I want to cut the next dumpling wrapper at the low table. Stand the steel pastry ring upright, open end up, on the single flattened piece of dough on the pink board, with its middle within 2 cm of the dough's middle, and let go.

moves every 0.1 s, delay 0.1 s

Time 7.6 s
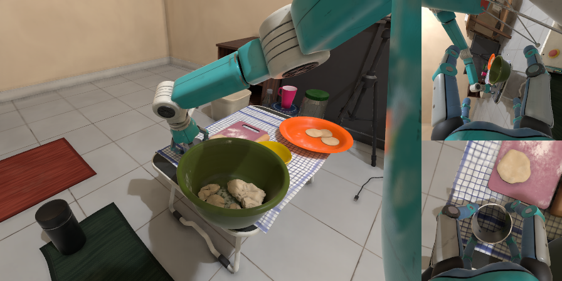C534 R485601391519591538535530411061t500463623i537500623m500538623r462500623e532517347 L438537257588518544536537414126t500573623i573500623m500427623r427500623e369489176 E454534

R508478507500499500500
R516478513500498500500
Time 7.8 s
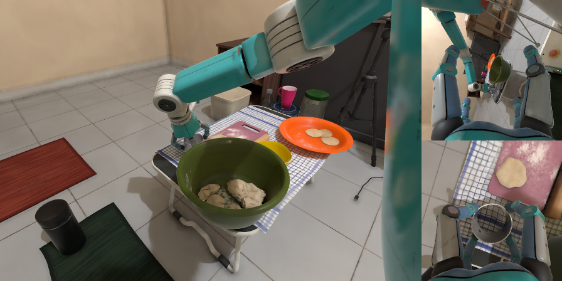C534 R486596393519591538535530411061t500463623i537500623m500538623r462500623e534515348 L438537257588518544536537414126t500573623i573500623m500427623r427500623e369489176 E454534

R524480520500497500500
R529486524499496501500
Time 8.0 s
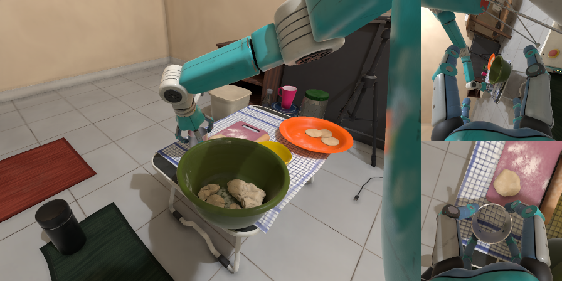C534 R490592396518591538537530412061t500463623i537500623m500538623r462500623e539513350 L438537257588518544536537414126t500573623i573500623m500427623r427500623e369489176 E454534

R531493524499495501500
R529501521500496500500
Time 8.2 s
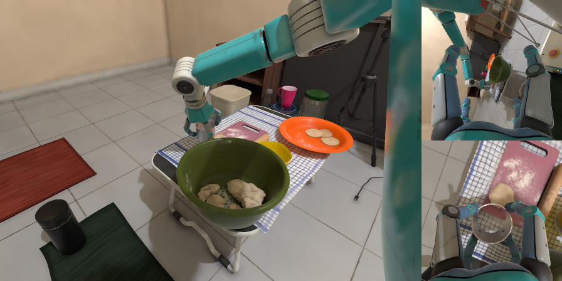C534 R497590401516591538540530413061t500463623i537500623m500538623r462500623e544509352 L438537257588518545536537414126t500573623i573500623m500427623r427500623e369489176 E454534

R524507517500497500500
R517509512500498500500
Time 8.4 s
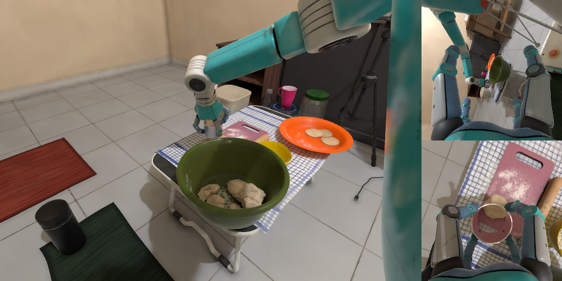C534 R503591406515591539543530415061t500463623i537500623m500538623r462500623e548508353 L437537257588518545536537414126t500573623i573500623m500427623r427500623e369489176 E454534

R512508508
R506505503
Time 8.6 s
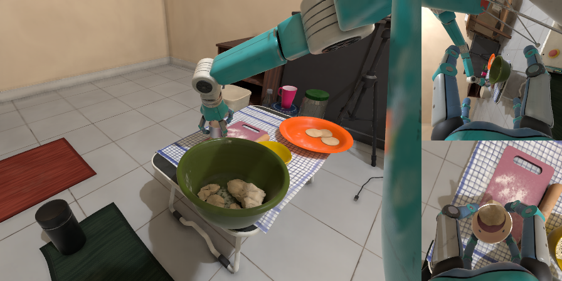C534 R506593408515591539544530415061t500463623i537500623m500538623r462500623e550508353 L438537257588518545536537414126t500573623i573500623m500427623r427500623e369489176 E454534

hold
R500499500
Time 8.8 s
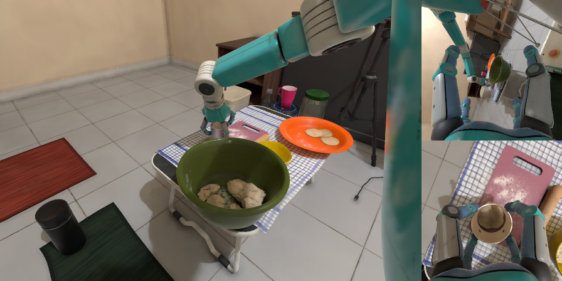C534 R507594409515591539544530415061t500463623i537500623m500538623r462500623e550509352 L438537257588518544536537414126t500573623i573500623m500427623r427500623e369489176 E454534

hold
hold
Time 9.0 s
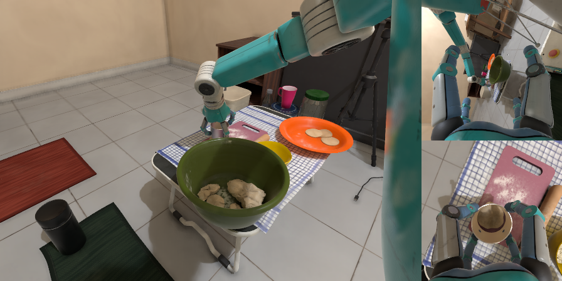C534 R507594409515591539544530415061t500463623i537500623m500538623r462500623e550509352 L438537257588518544536537414126t500573623i573500623m500427623r427500623e369489176 E454534

R500500500
R500502499
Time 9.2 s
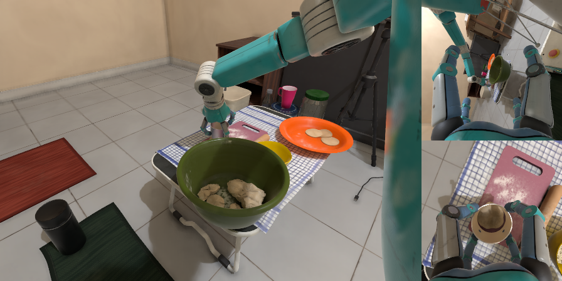C534 R507594409515591539544530415061t500463623i537500623m500538623r462500623e549509352 L438537257588518545536537414126t500573623i573500623m500427623r427500623e369489176 E454534

R500504499
R500504499
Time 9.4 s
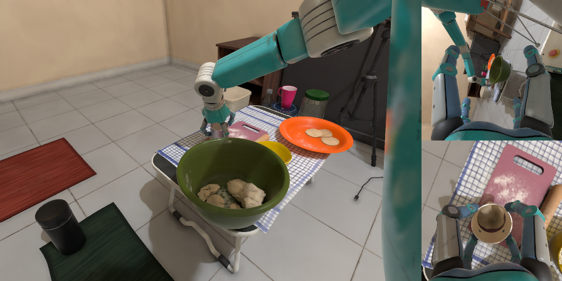C534 R507595409514591539544530415061t500463623i537500623m500538623r462500623e549510352 L438537257588518545536537414126t500573623i573500623m500427623r427500623e369489176 E454534

R500504499
R500503500
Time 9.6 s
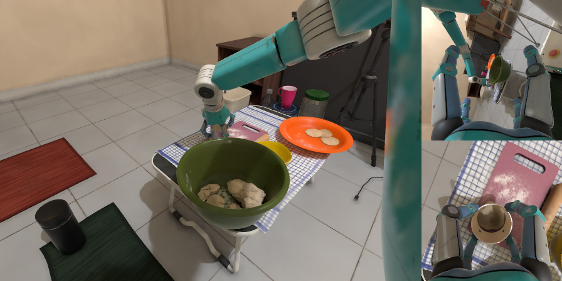C534 R507597409515591539544530415061t500463623i537500623m500538623r462500623e548510352 L438537257588518545536537414126t500573623i573500623m500427623r427500623e369489176 E454534

R500504500
R500504500
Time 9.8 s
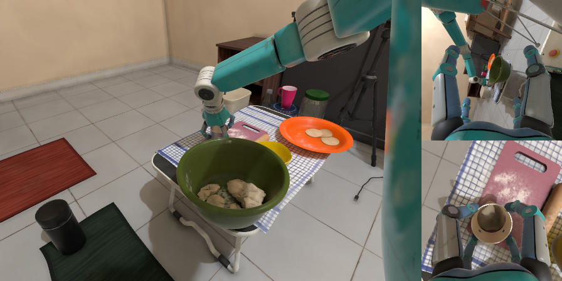C534 R507598409515591539544530415061t500463623i537500623m500538623r462500623e548511351 L438537257588518545536537414126t500573623i573500623m500427623r427500623e369489176 E454534

R500503499500499500500
R500502499
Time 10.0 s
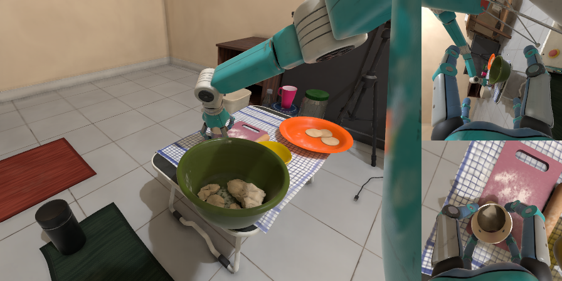C534 R507599409515591539544530415061t500463623i537500623m500538623r462500623e547512351 L438537257588518545536537414126t500573623i573500623m500427623r427500623e369489176 E454534

R500502500
R500498500
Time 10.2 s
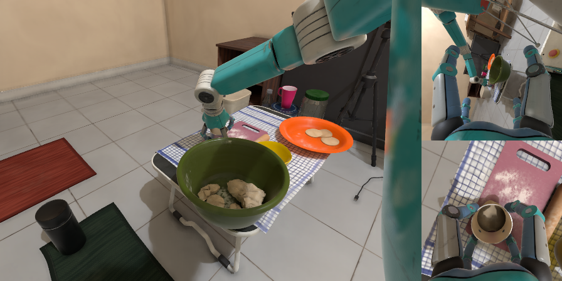C534 R507600409514591539544530415061t500463623i537500622m500537623r462500623e547512351 L438537257588518545536537414126t500573623i573500623m500427623r427500623e369489176 E454534

hold
hold
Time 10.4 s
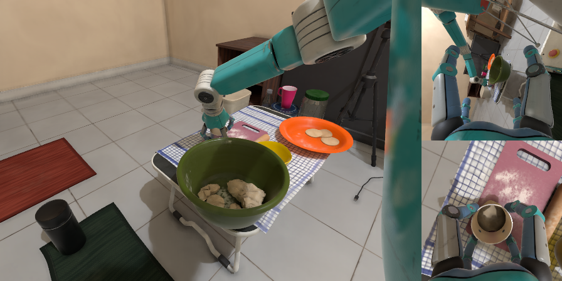C534 R507599409514591539544530415061t500463622i537500622m500537623r462500623e547512351 L438537257588518545536537414126t500573623i573500623m500427623r427500623e369489176 E454534

hold
hold
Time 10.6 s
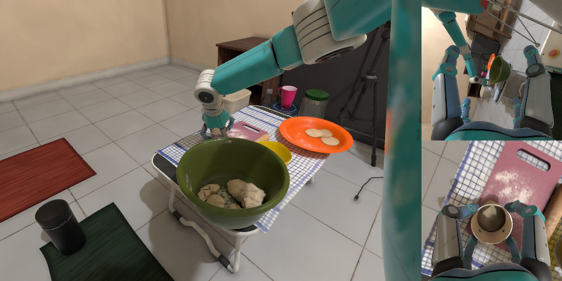C534 R507599409514591539544530415061t500463622i537500622m500537623r462500623e547512351 L438537257588518545536537414126t500573623i573500623m500427623r427500623e369489176 E454534

hold
hold
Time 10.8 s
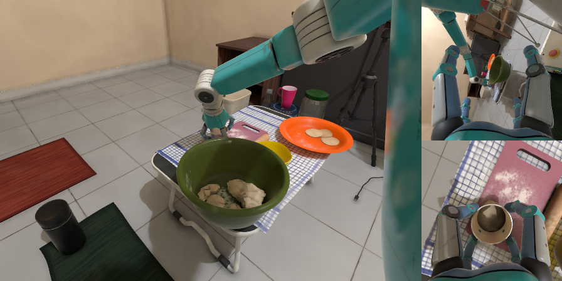C534 R507599409514591539544530415061t500463622i537500622m500537623r462500623e547512351 L438537257588518545536537414126t500573623i573500623m500427623r427500623e369489176 E454534

Rt500503500i496500500m499495499r505500499
Rt500501500i498500500m500498500r502500500
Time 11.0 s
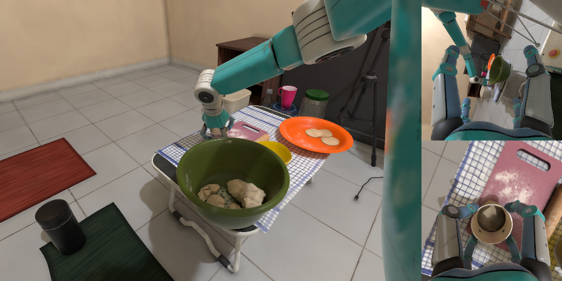C534 R507599409514591539544530415061t500463622i537500622m500537623r462500623e547512351 L438537257588518545536537414126t500573623i573500623m500427623r427500623e369489176 E454534

Rt500499500i501500500m500501500r499500500
Rt500498500i502500500m500502500r498500500
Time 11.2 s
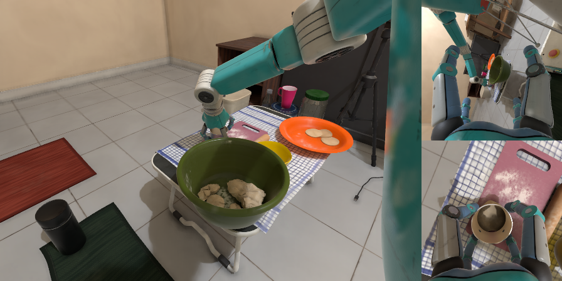C534 R507599409514591539544530415062t500463623i538500623m500538623r462500623e547512351 L438537257588518545536537414126t500573623i573500623m500427623r427500623e369489176 E454534

Rt500497500i503500500m500503500r497500500
Rt500496500i504500500m500504500r496500500
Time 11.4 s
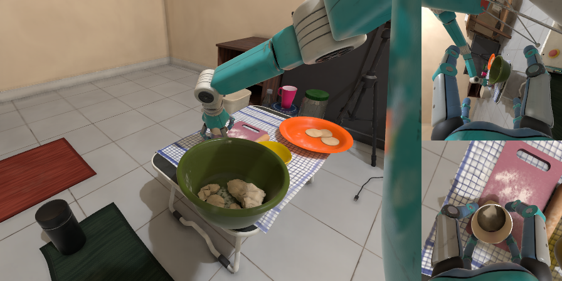C534 R507599409514591539544530415065t500461623i539500623m500539623r461500623e547512351 L438537257588518545536537414126t500573623i573500623m500427623r427500623e369489176 E454534

Rt500488500i512500500m500512500r488500500
hold
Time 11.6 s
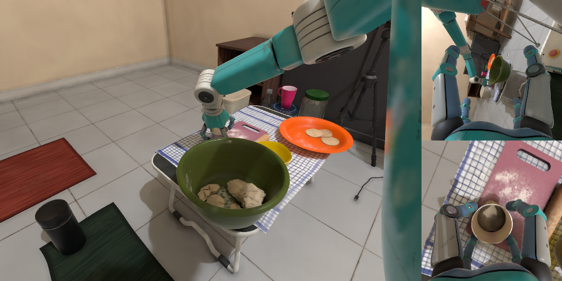C534 R507599409514591539544530415070t500458623i541500623m500542623r458500623e547512351 L438537257588518545536537414126t500573623i573500623m500427623r427500623e369489176 E454534

hold
Ri504500500
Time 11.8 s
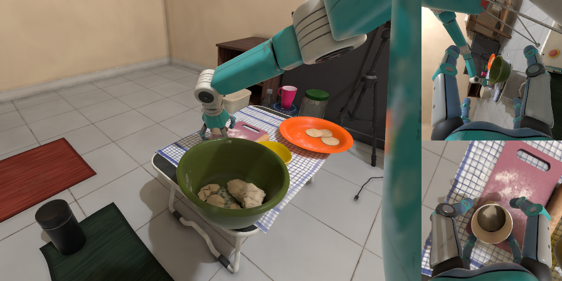C534 R507599409514591539544530415086t500450623i549500623m500549623r450500623e547512351 L438537257588518545536537414126t500573623i573500623m500427623r427500623e369489176 E454534

hold
hold
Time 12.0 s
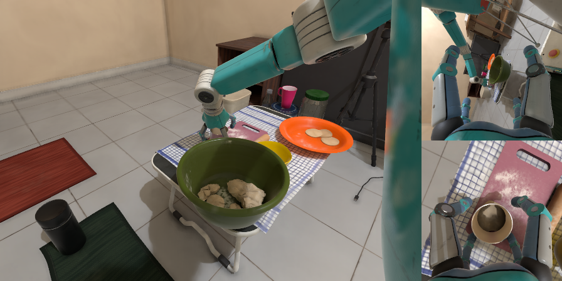C534 R507599409514591539544530415089t500449623i551500623m500551623r449500623e547512351 L438537257588518545536537414126t500573623i573500623m500427623r427500623e369489176 E454534

R500498499
R500492498
R500484497
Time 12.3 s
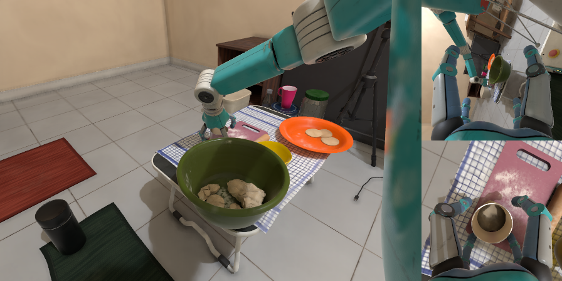C534 R506599408514591539544530415089t500449623i551500623m500551623r449500623e547512351 L438537257588518545536537414126t500573623i573500623m500427623r427500623e369489176 E454534

R499477496
R499472494
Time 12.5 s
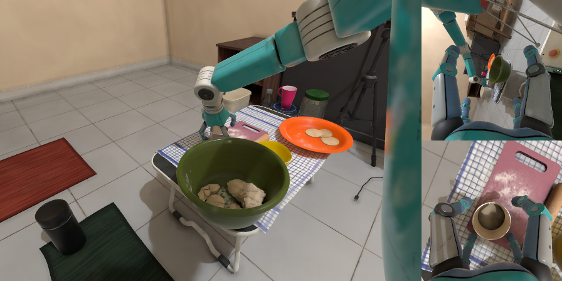C534 R506596408514591539544530415089t500449623i551500623m500551623r449500623e549510352 L438537257588518545536537414126t500573623i573500623m500427623r427500623e369489176 E454534

R497465490502501499500
R495461486505501498500
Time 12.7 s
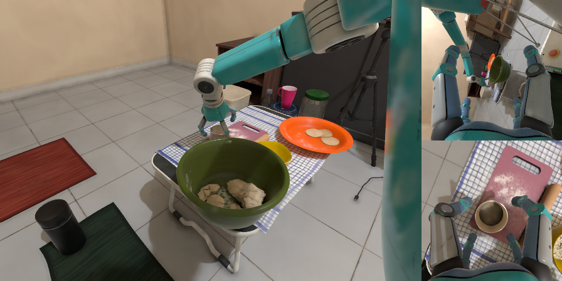C534 R506590407514591540545530416089t500449623i551500623m500551623r449500623e552507353 L438537257588518545536537414126t500573623i573500623m500427623r427500623e369489176 E454534

R492460481507500498500
R492462478507500497500
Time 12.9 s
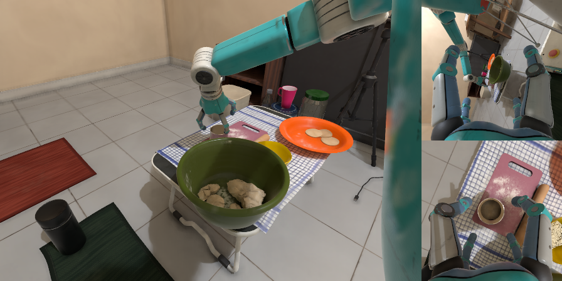C534 R505582404516589543544532416089t500449623i551500623m500551623r449500623e555503354 L438537257588518544536537414126t500573623i573500623m500427623r427500623e369489176 E454534

R492467478507501497500
R492473479506501498500
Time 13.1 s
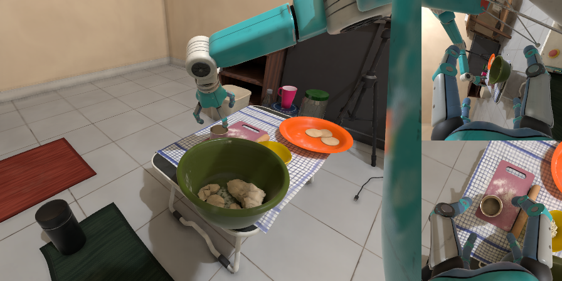C534 R503574399518586547545536418089t500449623i551500623m500551623r449500623e557500355 L438537257588518544536537414126t500573623i573500623m500427623r427500623e369489176 E454534

R494479483504500499500
R495484487503500499500
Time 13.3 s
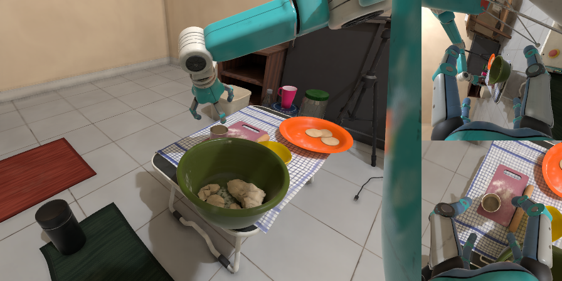C534 R501568394519584551545539420089t500449623i551500623m500551623r449500623e557499356 L438537257588518544536537414126t500573623i573500623m500427623r427500623e369489176 E454534

R497491493
hold
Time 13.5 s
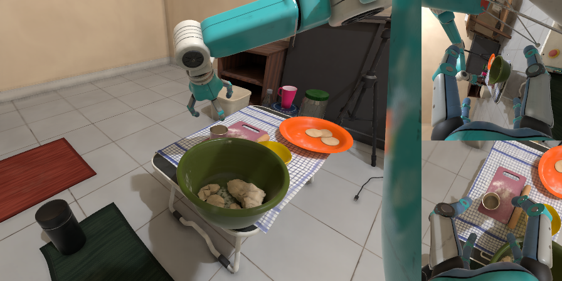C534 R500565392520582553546540421089t500449623i551500623m500551623r449500623e557498356 L438537257588518544536537414126t500573623i573500623m500427623r427500623e369489176 E454534

hold
hold
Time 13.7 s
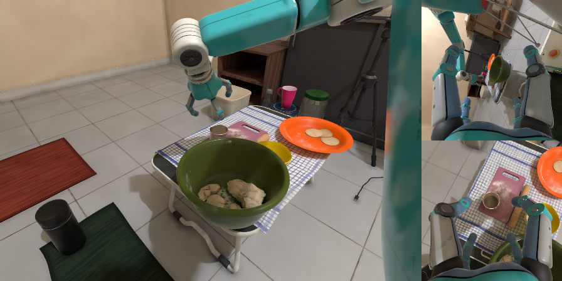C534 R500564391520582554546540421089t500449623i551500623m500551623r449500623e557498356 L438537257588518544536537414126t500573623i573500623m500427623r427500623e369489176 E454534

hold
hold
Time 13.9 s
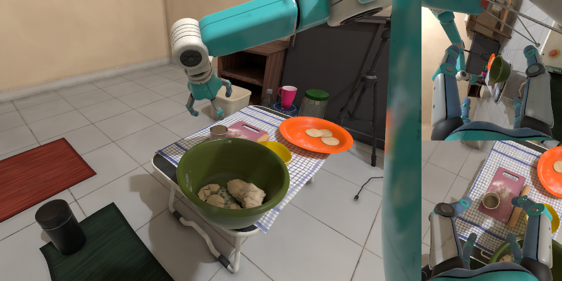C534 R500564391520582553546540421089t500449623i551500623m500551623r449500623e557498356 L438537257588518545536537414126t500573623i573500623m500427623r427500623e369489176 E454534

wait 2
R501498499
hold
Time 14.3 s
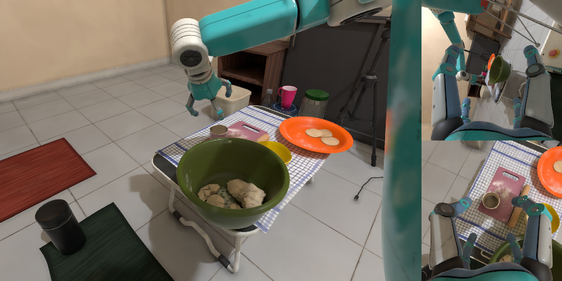C534 R500564391520582553546540421089t500449623i551500623m500551623r449500623e557498356 L438537257588518545536537414126t500573623i573500623m500427623r427500623e369489176 E454534

hold
hold
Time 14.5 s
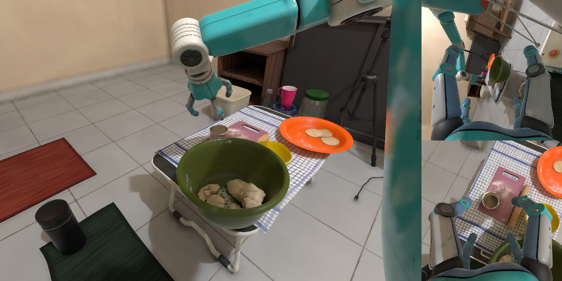C534 R500564391520582553546540421089t500449623i551500623m500551623r449500623e557498356 L438537257588518545536537414126t500573623i573500623m500427623r427500623e369489176 E454534

hold
hold
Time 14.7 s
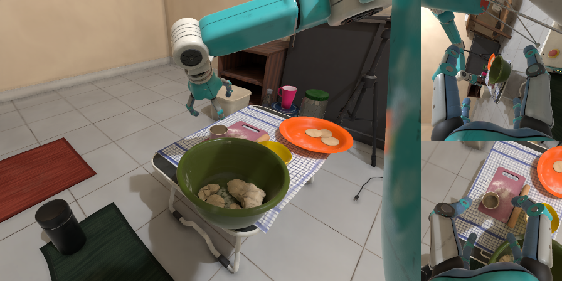C534 R500564391520582553546540421089t500449623i551500623m500551623r449500623e557498356 L438537257588518545536537414126t500573623i573500623m500427623r427500623e369489176 E454534

hold
hold
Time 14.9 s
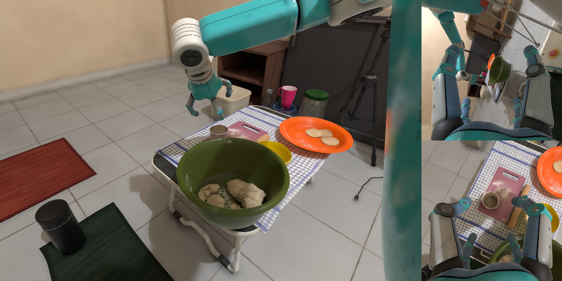C534 R500564391520582553546540421089t500449623i551500623m500551623r449500623e557498356 L437537257588518545536537414126t500573623i573500623m500427623r427500623e369489176 E454534

hold
hold
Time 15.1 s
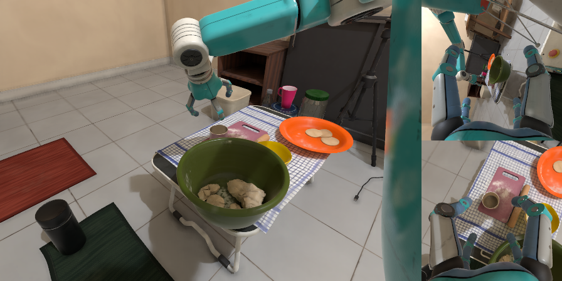C534 R500564391520582553546540421089t500449623i551500623m500551623r449500623e557498356 L438537257588518545536537414126t500573623i573500623m500427623r427500623e369489176 E454534

done
